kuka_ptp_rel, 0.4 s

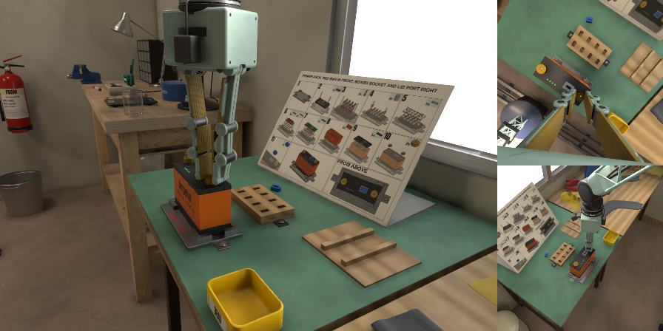R joints 18 44 95 0 41 134, 819 -249 133, 0 0 -100, 47 -88 0, 23. Torso joints 155. Camera 620 -736 325, 46 82 -34, 88 -48 2

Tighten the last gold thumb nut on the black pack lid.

PTP_REL {A1 -0.08, A2 -0.04, A3 0.10, A4 -0.30, A5 -0.23, A6 25.54}
GRIP(10.1)
